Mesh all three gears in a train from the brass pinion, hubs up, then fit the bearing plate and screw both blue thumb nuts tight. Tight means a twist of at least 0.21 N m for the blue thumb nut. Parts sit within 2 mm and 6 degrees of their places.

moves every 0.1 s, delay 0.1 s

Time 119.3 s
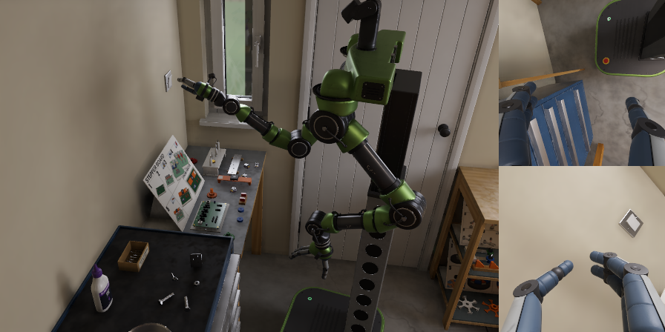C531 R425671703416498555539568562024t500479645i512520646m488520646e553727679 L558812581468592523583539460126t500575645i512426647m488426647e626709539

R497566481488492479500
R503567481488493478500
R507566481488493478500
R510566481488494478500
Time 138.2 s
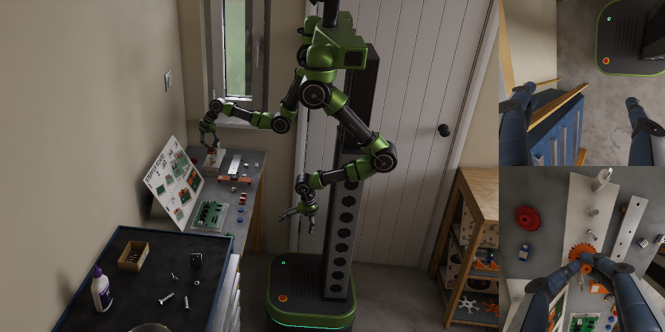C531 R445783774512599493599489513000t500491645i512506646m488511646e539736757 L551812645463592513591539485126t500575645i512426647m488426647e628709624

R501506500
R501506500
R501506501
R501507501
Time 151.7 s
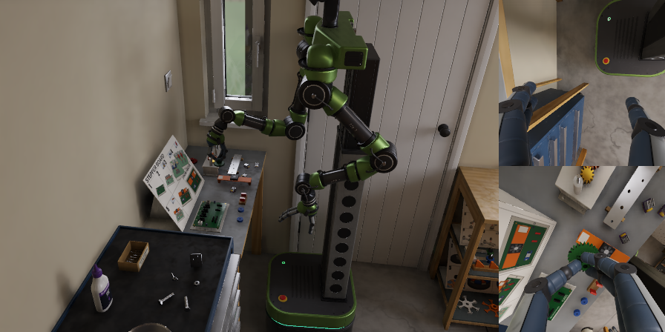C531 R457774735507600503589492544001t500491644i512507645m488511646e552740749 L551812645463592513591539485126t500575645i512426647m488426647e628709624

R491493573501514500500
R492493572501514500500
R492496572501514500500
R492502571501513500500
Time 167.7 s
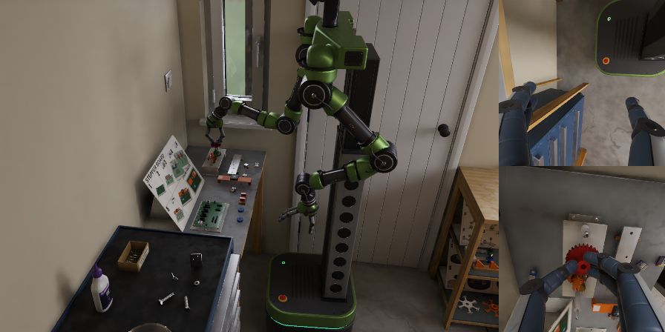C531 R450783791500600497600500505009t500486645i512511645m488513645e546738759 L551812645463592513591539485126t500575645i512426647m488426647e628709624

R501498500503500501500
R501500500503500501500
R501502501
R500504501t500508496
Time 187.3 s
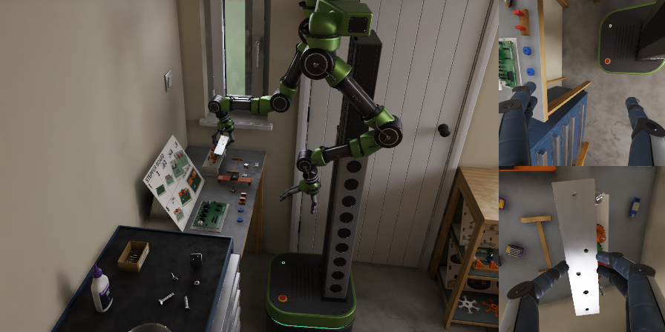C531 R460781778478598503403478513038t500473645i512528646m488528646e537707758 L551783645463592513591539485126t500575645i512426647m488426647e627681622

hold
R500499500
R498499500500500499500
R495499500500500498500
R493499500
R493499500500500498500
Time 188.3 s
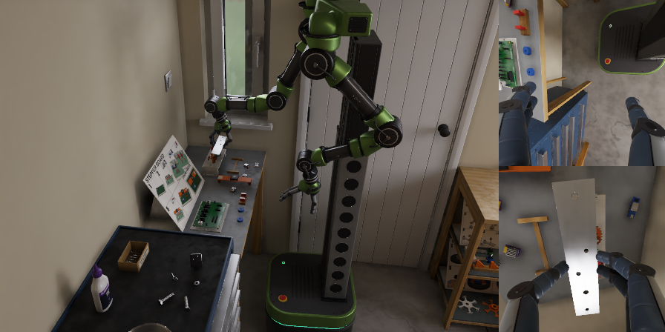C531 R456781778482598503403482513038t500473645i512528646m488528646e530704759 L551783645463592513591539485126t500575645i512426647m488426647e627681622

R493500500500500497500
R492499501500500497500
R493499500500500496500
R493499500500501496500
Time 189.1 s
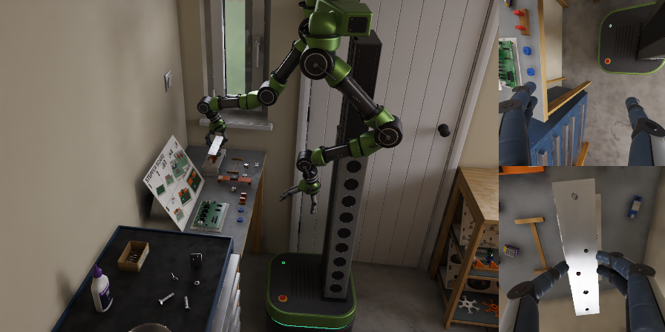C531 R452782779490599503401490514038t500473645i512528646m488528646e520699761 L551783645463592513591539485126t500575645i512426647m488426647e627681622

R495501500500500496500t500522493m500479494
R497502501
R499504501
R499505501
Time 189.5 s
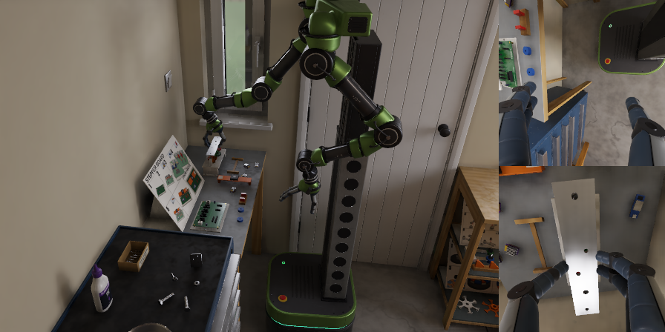C531 R450782779495600503401495514038t500473645i512528646m488528646e513695762 L551783645463592513591539485126t500575645i512426647m488426647e627681622

R501506500
R501504500
hold
hold
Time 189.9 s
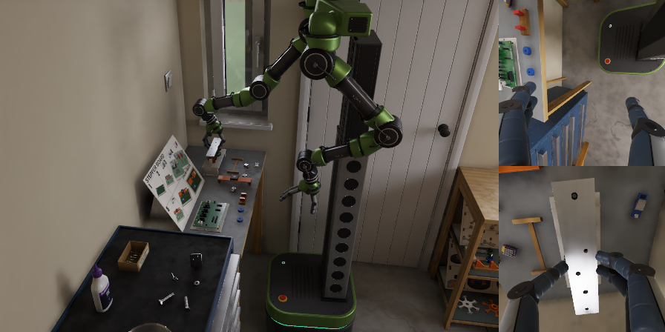C531 R449784779495600503401495514038t500472645i512527646m488527646e511693762 L551783645463592513591539485126t500575645i512426647m488426647e627681622

R501500500
hold
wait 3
R501501500
R501504500
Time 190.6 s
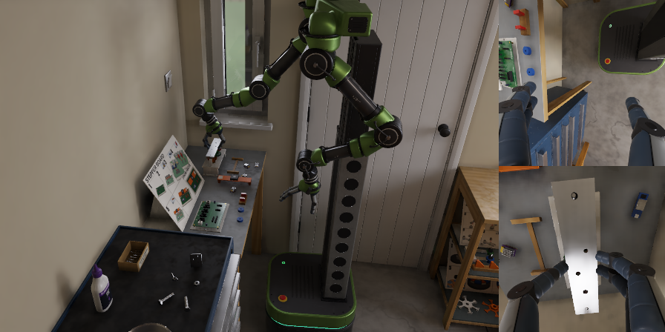C531 R449785779495600503401495514038t500472645i512527646m488527646e511693762 L551783645463592513591539485126t500575645i512426647m488426647e627681622

R501506500
R501506500
R501507500
R501506500
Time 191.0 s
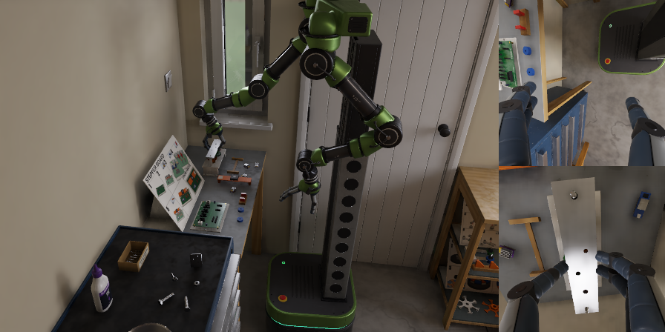C531 R449787779495600503401495514038t500472645i512527646m488527646e509692763 L551783645463592513591539485126t500575645i512426647m488426647e627681622

R501504500500500500500
R501502500
hold
hold
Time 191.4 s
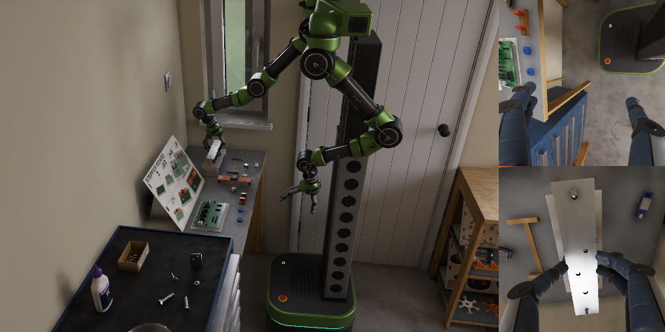C531 R449788779496600503401495514038t500472645i512527646m488527646e508690763 L551783645463592513591539485126t500575645i512426647m488426647e627681622

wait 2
Rt500512497i500490497m500490497
R501501500t500501500i500499500m500499500
Rt500499500i500501500m500501500
R501499500500500501500t500498500i500502500m500502500
R502493500501500505500t500497500i500504500m500504500
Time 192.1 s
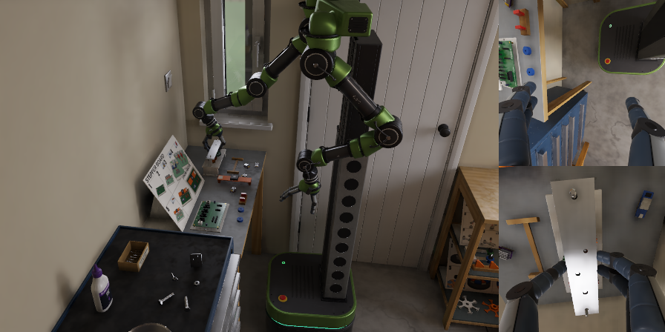C531 R449788779495600503401495514042t500470645i512529646m488529647e508691763 L551783645463592513591539485126t500575645i512426647m488426647e627681622

R503485498501499511500t500495500i500505500m500505500
R506476491502493517500t500495500
R510471482502486520500
R514477467501475516500t500499500
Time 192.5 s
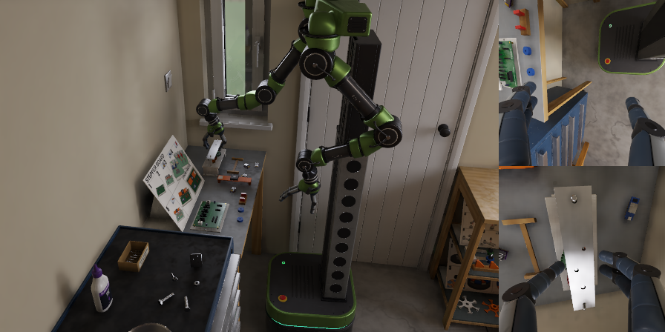C531 R449784778484599503402483510051t500465645i512533646m488533646e519699761 L551783646463592513591539485126t500575645i512426647m488426647e627681622

R516487454500465510500m500501500
R516497446499457503500
R516502443500454499500
R516506443501453495500
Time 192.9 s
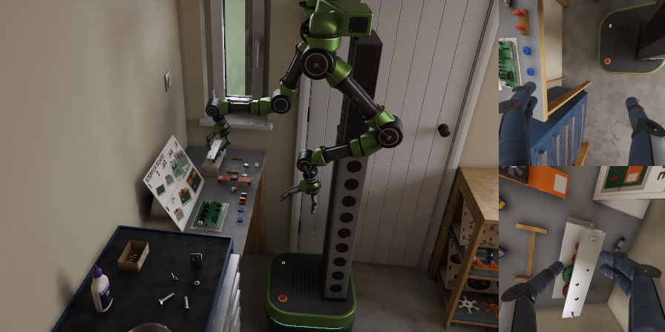C531 R454779764473596495407473474053t500464645i512534646m488534646e536707754 L551783645463592513591539485126t500575645i512426647m488426647e627681622

R516509443503453494500 L500500500
R517509445505454493500
R517508446507454492500
R518507446509454493500
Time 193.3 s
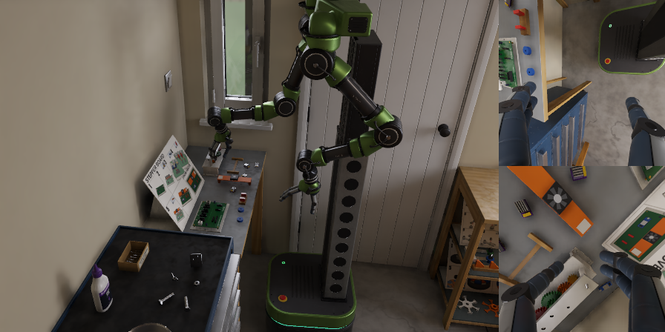C531 R460782743487598487436482426053t500464645i512534646m488534646e540709747 L551783645463592513591539485126t500575645i512426647m488426647e627681623

R517508445510454494500
R517508443509454496500
R517509443507454497500
R517509443504454498500
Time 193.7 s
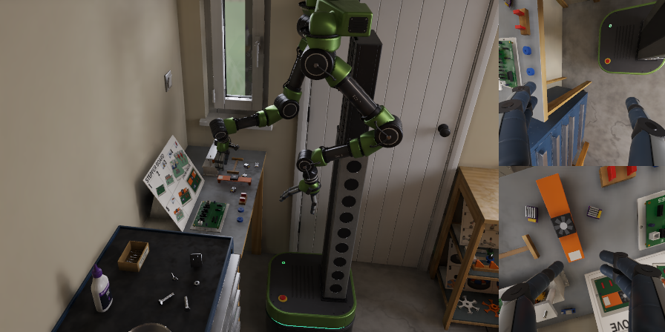C531 R465785726497600494480493402053t500464645i512534646m488534646e542709741 L551783645463592513591539485126t500575645i512426647m488426647e627681623

R517508444502453499500
R517508443501453500500
R517508443500453500500
R517508442499453500500
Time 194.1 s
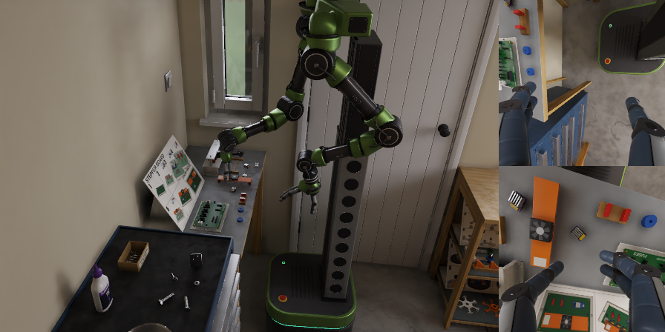C531 R470788710501600496526496403053t500464645i512534646m488534646e545709738 L551783645463592513591539485126t500575645i512426647m488426647e627681623

R518508442499453500500
R517508441499453500500
R516508440499453500500
R516509441499453500500
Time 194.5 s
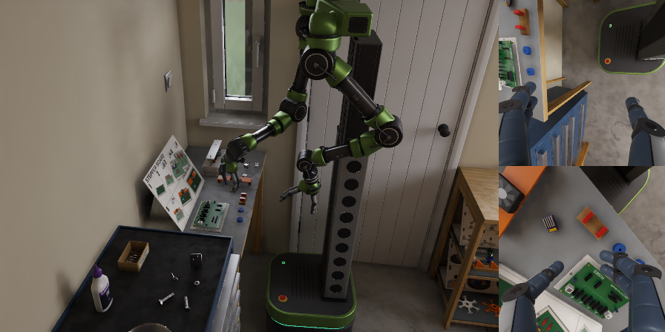C531 R476790691503600497570496429053t500464645i512534646m488534646e549710734 L551783645463592513591539485126t500575645i512426647m488426647e627681623

R516510442499453500500
R517510442499453500500
R517509442499454500500
R517508448499457500500
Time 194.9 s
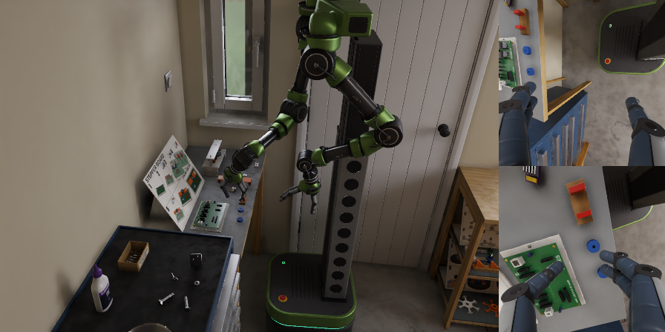C531 R482794670505600500598495480053t500464645i512534646m488534646e549708728 L551783645463592513591539485126t500575645i512426647m488426647e627681623

R515507455499461501500
R512505465499469500500
R508504475499477500500
R505502484499485500500
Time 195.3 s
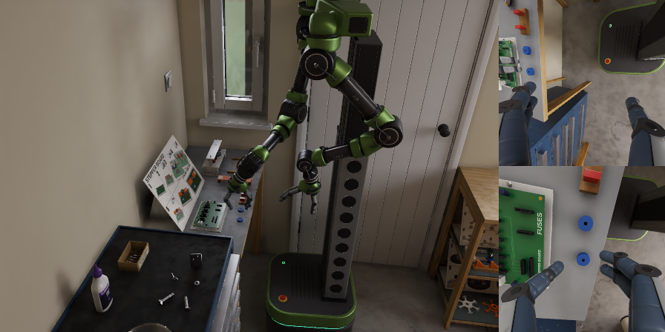C531 R486796658504600502599495515053t500464645i512534646m488534646e548707724 L551783645463592514591539485126t500575645i512426647m488426647e627681623

R502501492499491500500
hold
R500500500
hold
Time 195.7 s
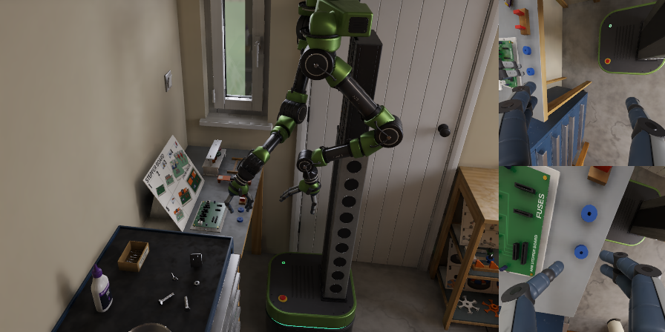C531 R487796655504600502596495526053t500464645i512534646m488534646e548707723 L551783645463592514591539485126t500575645i512426647m488426647e628681623

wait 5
R500500502
hold
hold
hold
R500510501t500503500i500497500m500497500
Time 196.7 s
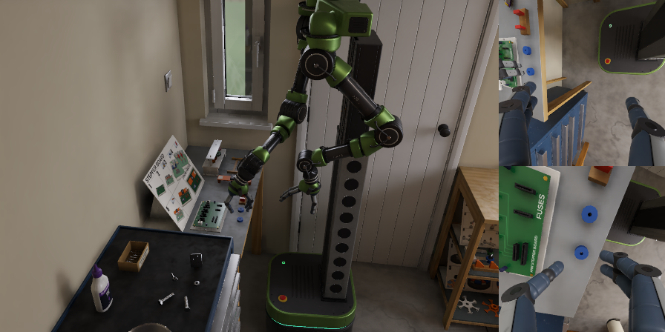C531 R486796655504600501596495526053t500464645i512534646m488534646e548707723 L551783645463592514591539485126t500575645i512426647m488426647e628681623

R500520501t500505500i500495500m500495500
R500526501
R501526500t500502500i500499500m500498500
R501524501t500510498i500493499m500492499
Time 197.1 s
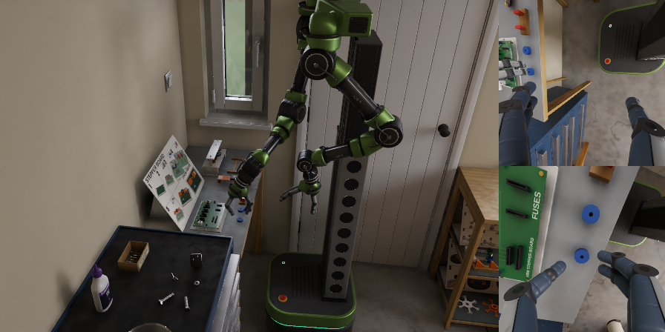C531 R486802655505600502596495526044t500469645i512530646m488530647e545705720 L551783645463592513591539485126t500575645i512426647m488426647e628681623

R500519500t500504500i500497500m500497500
R501513501t500510498i500492499m500492499
Rt500496501i500502501m500502501
hold
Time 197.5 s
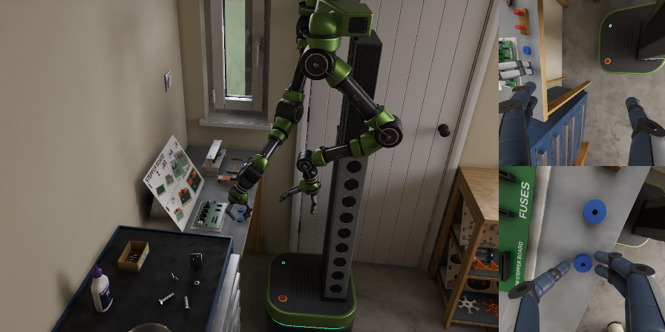C531 R486808655505600501596495526033t500475644i512525646m488525646e543703716 L551783645463592514591539485126t500575645i512426647m488426647e628681623

hold
Rm500502500
hold
Rt500504500i500495500m500495500
hold
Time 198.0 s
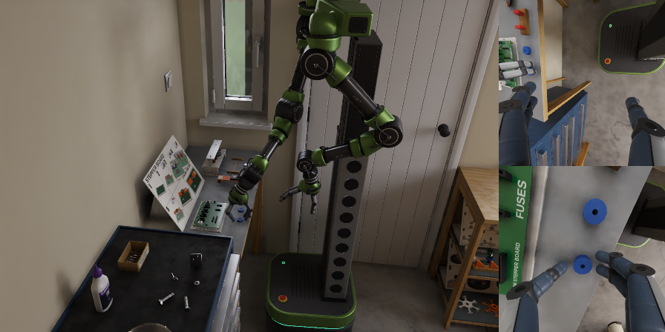C531 R486809655504600501596495526040t500471645i512528647m488528647e543703716 L551783645463592514591539485126t500575645i512426647m488426647e628681623

Rt500505500i500495500m500494500
Rt500505500i500495500m500494500
Rt500504500i500495500m500494500
Rt500504500i500495500m500494500
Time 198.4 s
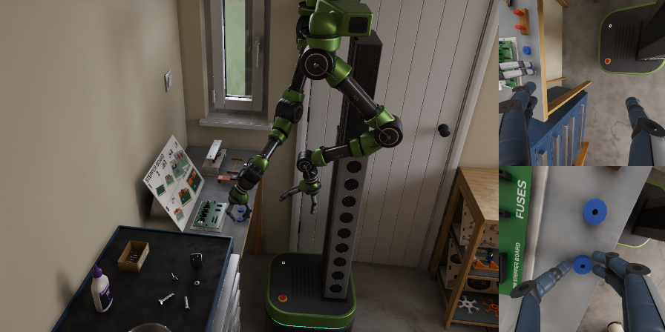C531 R486809655504600501596495526029t500476645i512522647m488522647e543703716 L551783645463592514591539485126t500575645i512426647m488426647e628681623

Rt500504500i500495500m500494500
Rt500499500i500495500m500499499
Rt500499500i500495500
Ri500494500
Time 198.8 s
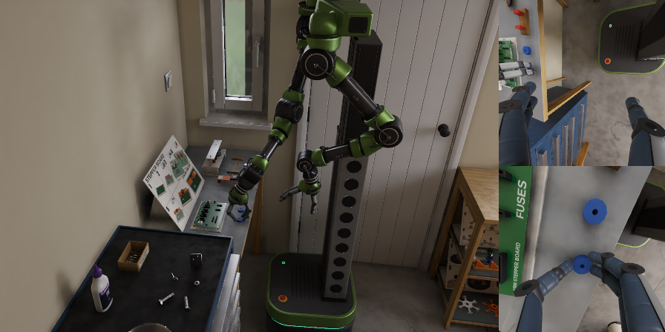C531 R486809655504600501596495526022t500478646i512517647m488518647e543703716 L551783645463592514591539485126t500575645i512426647m488426647e628681623

R500498501t500501500i500499500m500499500
R499489501t500506498i500497498m500496499
R499477503t500510497i500495497m500493498
R497463509499501500500t500510497i500494498m500492498
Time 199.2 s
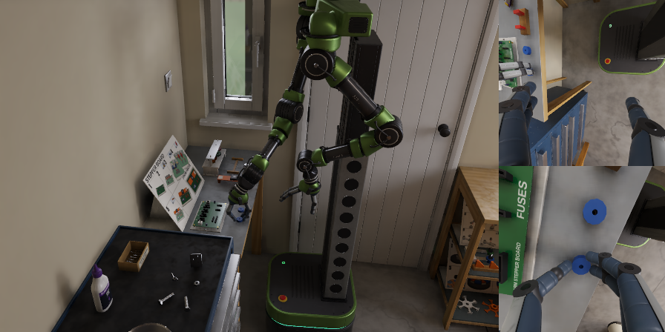C531 R486808655505600501597495526021t500478645i512514647m488518647e543703717 L551783645463592514591539485126t500575645i512426647m488426647e628681623

R496456517499503500500t500510497i500493498m500491498
R490458530500506500500m500491497
R484465542500508500500t500511496i500491497m500489496
R478476554500511500500t500513495i500491496m500488495
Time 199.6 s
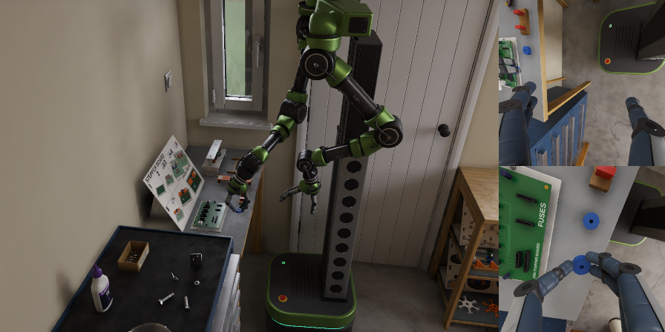C531 R485796659504600500597496523019t500480645i512513646m488517647e549708726 L551783645463592514591539485126t500575645i512426647m488426647e627681623

R474485562500512500500i500490496
R472490566500513500500t500513495
R471492567501513500500
R473491569501513500500
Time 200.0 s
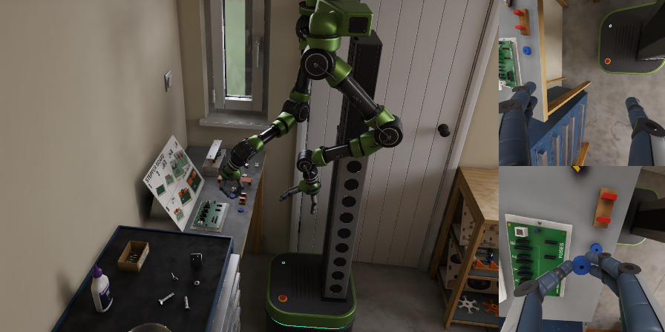C531 R477790677504600499599496511018t500480645i512513646m488517646e553711736 L551783645463592514591539485126t500575645i512426647m488426647e628681623

R474490570501513500500
R474489571500514500500
R474488570500514500500
R473489570501513500500
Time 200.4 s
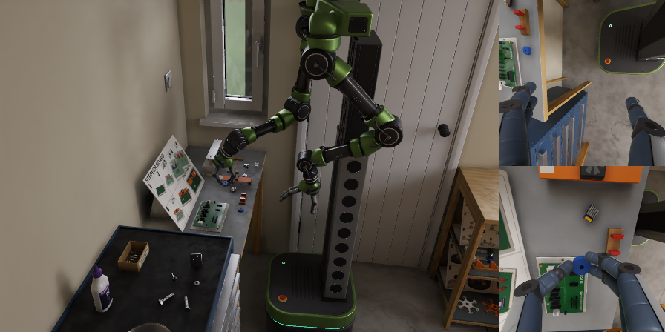C531 R466786702505600499600495494018t500480645i512513646m488517646e555712743 L551783645463592514591539485126t500575645i512426647m488426647e628681623

R472489568501513501500
R472490567501513501500
R472491566501513501500
R473492567501513500500
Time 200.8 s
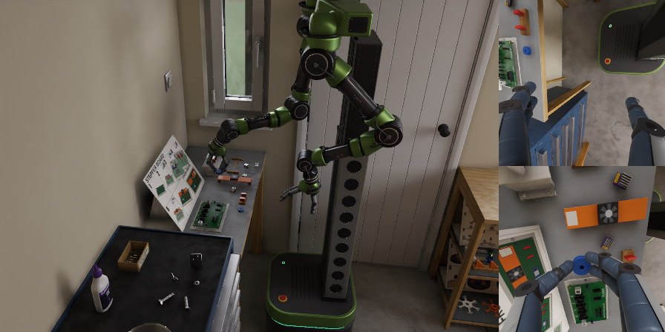C531 R458783721505600498598495481018t500480645i512513646m488517646e554712745 L551783645463592513591539485126t500575645i512426647m488426647e628681623

R473494568501513500500
R475495563500512500500
R478495555500510500500
R485496541501508500500
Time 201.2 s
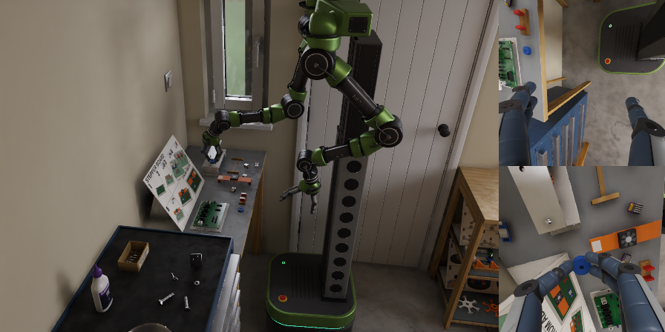C531 R449781742504600497594495468018t500480645i512513646m488517646e548711747 L551783645463592513591539485126t500575645i512426647m488426647e628681623

R490496527t500511497i500492497
R495497515501503501500t500508498i500494498m500491497
R498498508
R500499504
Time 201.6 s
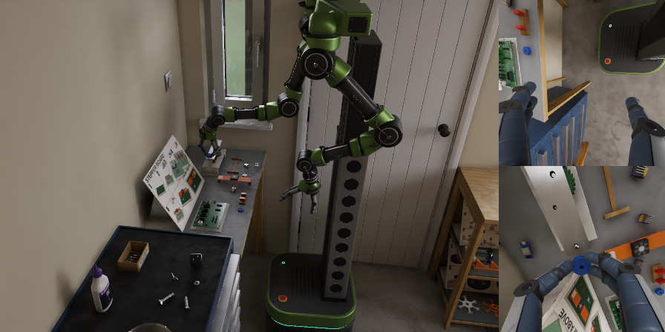C531 R445780753504600498592495461018t500480645i512513646m488517646e544710749 L551783645463592513591539485126t500575645i512426647m488426647e628681623

R501499502500501500500t500509497
hold
hold
hold
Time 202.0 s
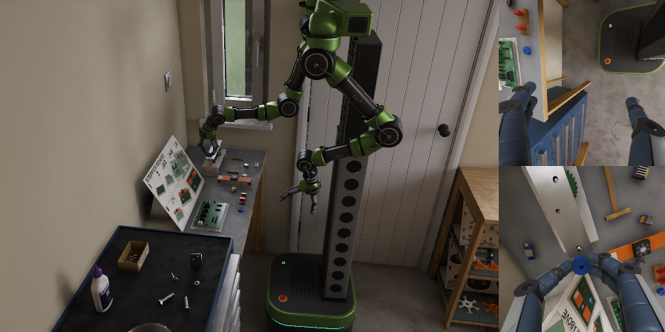C531 R445780754504600498592495460018t500479645i512513646m488517646e544710749 L551783645463592513591539485126t500575645i512426647m488426647e628681623

hold
hold
hold
hold
R501500499
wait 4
R501499502
R502499504
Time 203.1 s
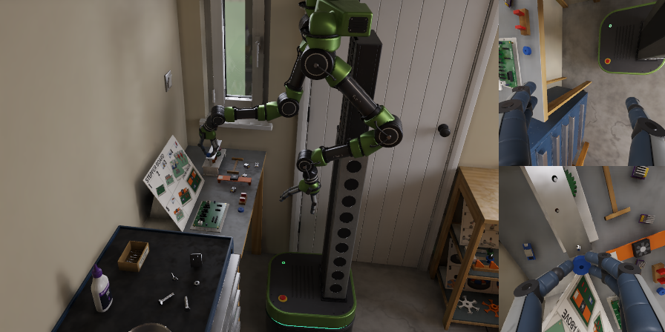C531 R445780753504600498592495460018t500479645i512513646m488517646e544710749 L551783645463592513591539485126t500575645i512426647m488426647e628681623

R502499506
R502499507
R502498508
R503498508501500500500
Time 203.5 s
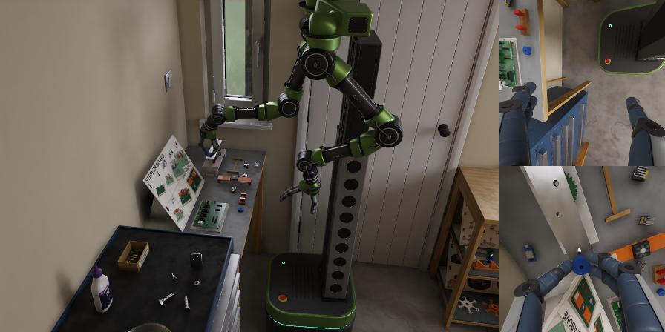C531 R445780755504600498591495460018t500479645i512513646m488517646e544710750 L551783645463592513591539485126t500575645i512426647m488426647e628681623

R503498507
R504499506
R503501504
R502503503
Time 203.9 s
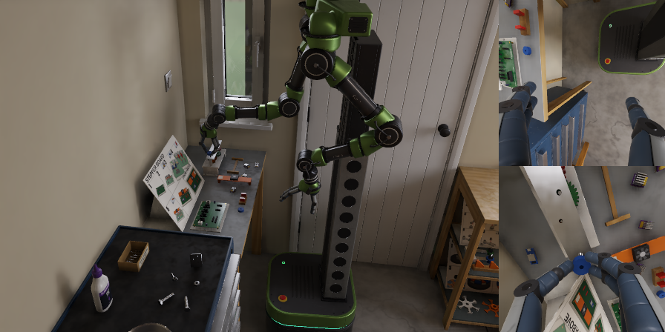C531 R446779757504600498591496460018t500479645i512513646m488517646e545710750 L551783645463592513591539485126t500575645i512426647m488426647e628681623

R501505501
R501507501
R500507500
R500507500
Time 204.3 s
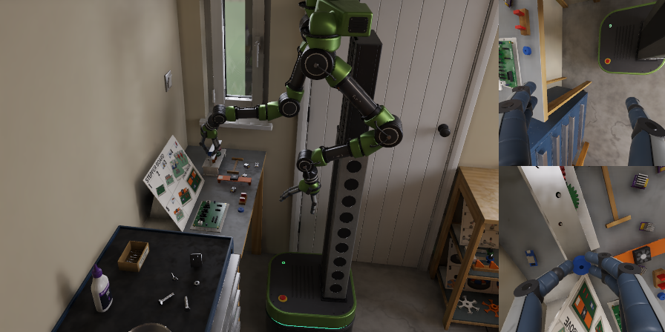C531 R446781758504600498591496460018t500480645i512513646m488517646e545710750 L551783645463592513591539485126t500575645i512426647m488426647e628681623

Rt500510497m500489496
R501499500t500511496i500493497m500488495
hold
hold
